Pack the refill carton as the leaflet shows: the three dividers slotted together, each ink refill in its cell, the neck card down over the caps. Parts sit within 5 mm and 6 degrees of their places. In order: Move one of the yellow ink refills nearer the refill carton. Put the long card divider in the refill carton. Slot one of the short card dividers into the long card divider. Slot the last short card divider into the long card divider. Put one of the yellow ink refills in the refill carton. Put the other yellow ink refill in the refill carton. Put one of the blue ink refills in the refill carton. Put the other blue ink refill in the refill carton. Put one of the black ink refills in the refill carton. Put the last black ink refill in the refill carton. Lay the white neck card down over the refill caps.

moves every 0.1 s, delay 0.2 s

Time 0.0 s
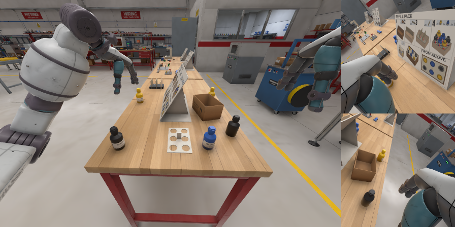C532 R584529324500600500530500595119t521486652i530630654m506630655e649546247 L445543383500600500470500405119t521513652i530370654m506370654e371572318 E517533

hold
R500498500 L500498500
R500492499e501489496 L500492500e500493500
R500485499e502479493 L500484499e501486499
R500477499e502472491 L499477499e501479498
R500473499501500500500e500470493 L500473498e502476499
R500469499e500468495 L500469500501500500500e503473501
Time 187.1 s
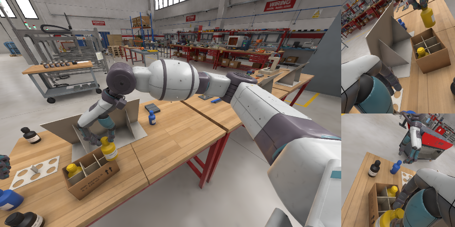C534 R429582327500600500403500475020t521537653i530577655m505579655e562544365 L344598294501600500455500411051t521478653i530406655m506406655e345557162 E466534

R487503499 L497507499
R492503498 L499504501
R496502500
R499501500500499501500
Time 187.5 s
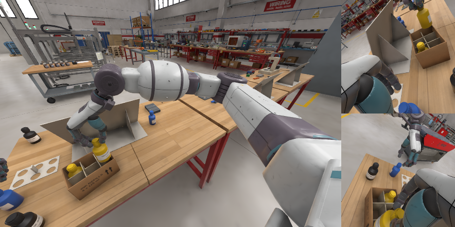C534 R423583326501600500404501473020t521537653i530577655m505579655e556545365 L342602294500600500454500411053t521479653i530405655m506405655e345558162 E466534

R500500500
hold
hold
R500501500
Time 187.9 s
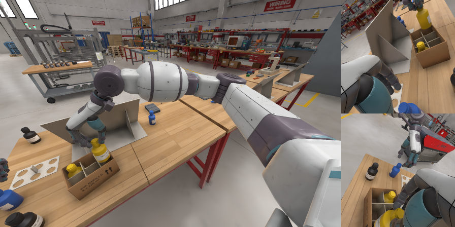C534 R423583326500600500404500472020t521537653i530577655m505579655e556546365 L342602294500600500454500411053t521479653i530405655m506405655e345558162 E466534

R499502500
R499503501501500500500
R498503501
R499504501
R499506501
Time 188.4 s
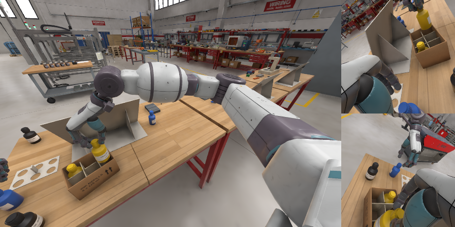C534 R423584327500600501404500472020t521537653i530577655m505579655e555546365 L342602294500600500454500411053t521479653i530405655m506405655e345558162 E466534

R500507501
R500507501
R501506500
R502505500
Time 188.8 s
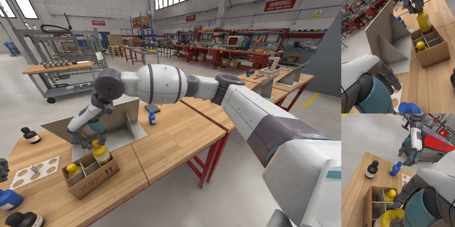C534 R422587327500600501404500472020t521537653i530577655m505579655e555547365 L342602294500600500454500411053t521479653i530405655m506405655e345558162 E466534

R502505500
R502506500
R502508500500500499500t501516496
R501509500
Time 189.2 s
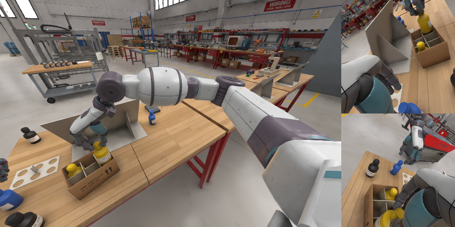C534 R423589327500600501404500472020t521537653i530577655m505579655e556549365 L342602294500600500454500411053t521479653i530405655m506405655e345558162 E466534

R500511500e501501500 L500501500
R499512500 L500502499t500499500
R500514500 L499503499
R500517500 L499505500t500498500i500502500m500502500
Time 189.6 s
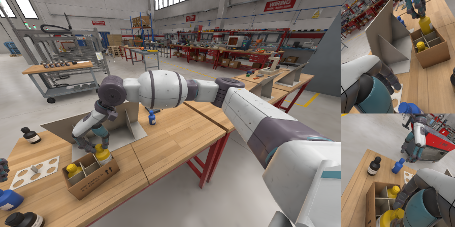C534 R423593327501600501404501472020t521537653i530577655m505579655e556550365 L342602294500600500454500411053t521479653i530405655m506405655e345558162 E466534

R500518500 L499508500t501496500i500503500m500501500
R499517500 L500510500t500499500i500502500m500501500
R499517500 L499511499t500499500i500502500m500501500
R499515500 L499511499t500495499i500504499m500503499
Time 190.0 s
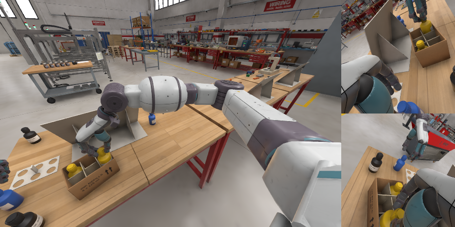C534 R423600327501600501404501472020t521537653i530577655m505579655e556554365 L341604293500600500454500411049t521476653i530407655m506406654e345559162 E466534

R500514500 L499511499t500498500i500502500m500503500
R500511499 L500510500t500498500i500503500m500501500
R500509499 L499508500t500494499i500505499m500502500
R500506500 L499506499t500501500i500501500m500499500
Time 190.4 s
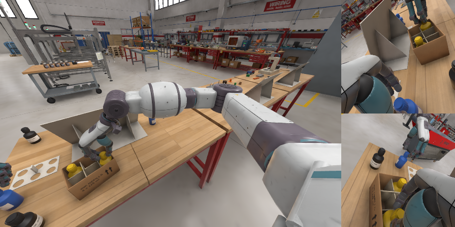C534 R423606327501600501404501472020t521537653i530577655m505579655e557556364 L341608293500600500454500411043t521473653i530410654m506409654e346560162 E466534

R501504500e501499500 Lt500497500i500502500m500502500
R501502499e502498500 Lt500503501i500497501
R501501499e501498500
hold
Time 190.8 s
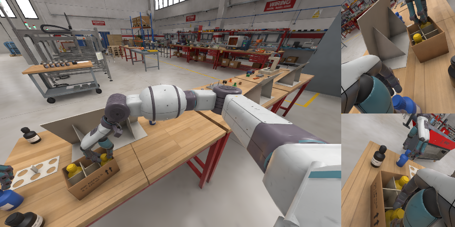C534 R423609327501600501404501472020t521537653i530577655m505579655e557557364 L341611293500600500454500411039t521471653i530413654m506410654e346560161 E466534

R500500500
hold
hold
Rt501508498i500494498m500497499 Lt500496500i500505500m500503500
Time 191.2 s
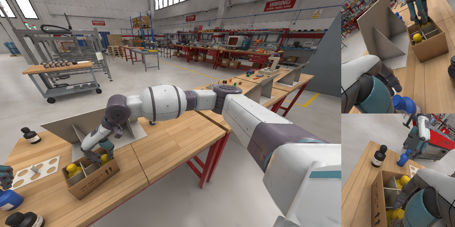C534 R423609327501600501404501472020t521537653i530577655m505579655e557557364 L341611293500600500454500411042t521473653i530411655m506411654e346561161 E466534

Rt500499500i500499500m500499500 Lt500494500i500506500m500504500
R500500500i500501500m500501500 Li500507500m500504500
Lt500495500i500507500m500504500
Rt500500499i500501500m500502500 Lt500496500i500507500m500504500
Rt500499500i500501500 Lt500496500i500507499m500504500
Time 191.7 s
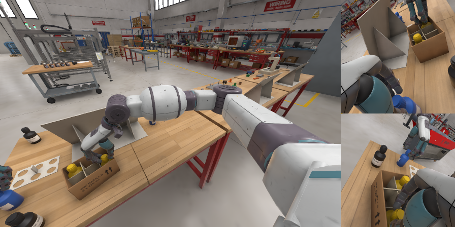C534 R423609327501600501404501472023t520535654i530578655m505580655e557558364 L341611293500600500454500411031t521468653i530418655m506415654e346561161 E466534

Rt500495500i500506500m500505500 Lt500496500i500502499m500504500
Ri500506499 Lt500501499m500504500
Rt501498500i500504500m500502500 Lt500499500i500501500m500499500
Lt500493498i500505499m500501499
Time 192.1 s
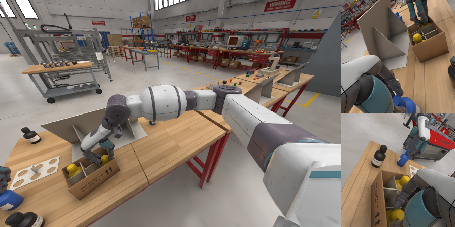C534 R423609327501600501404501472029t520533653i530582655m505584655e557557364 L341611293500600500454500411023t521465654i530422655m506420654e346561161 E466534

Rt501499500 Lt501487497i500508498m500502499
Lt501487497i500508498m500504499
Lt501489498
hold
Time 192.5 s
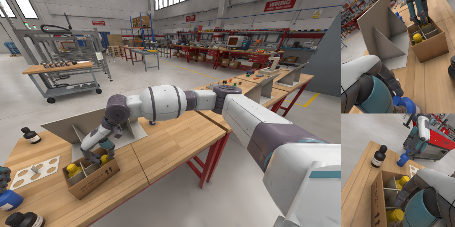C534 R423609327501600501404501472032t521532653i530584655m505585655e557557364 L341611293500600500454500411020t521463653i530424654m506420654e346561161 E466534

hold
Lt501489497m500505498
Li499507497
Lt501488497i499508497
R500499500 L500499500
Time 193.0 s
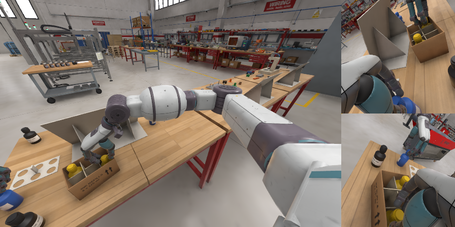C534 R423609327501600501404501472032t522532653i530584655m505585655e557557364 L341611293500600500454500411020t522462653i530425654m506420654e346561161 E466534

R500497500 L500498500
R500493500 L500495500
R500490501 L501491501t501487496
R503487502 L503486502
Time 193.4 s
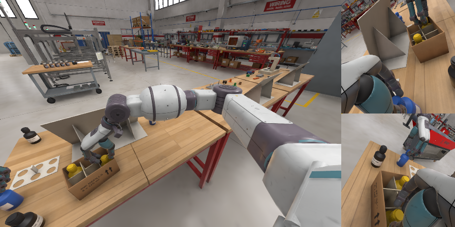C534 R423608327501600501404501472032t522532653i530584655m505585655e557557364 L341610293500600500454500411019t522462653i530425654m505420654e346560161 E466534

R506486504 L507482503
R511485508 L511480504t501486496i500509497m501506498
R516484514500501500500 L515478506
R522485521500502500500 L519475510e497493509
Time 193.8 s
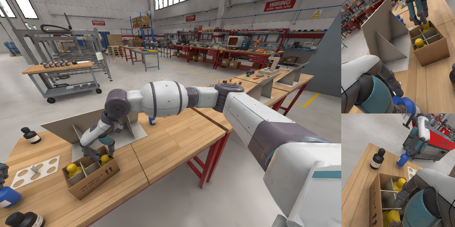C534 R425603328501600501404501472032t522531653i530584655m505585655e559555364 L343604294500600500454500411019t522462653i530425654m506420654e346559162 E466534

R527487527500504500500e534489497 L522472513
R533490532500507500500 L522472514
R536492536500510500500 L522472512
R541496538499513500500 L521474511
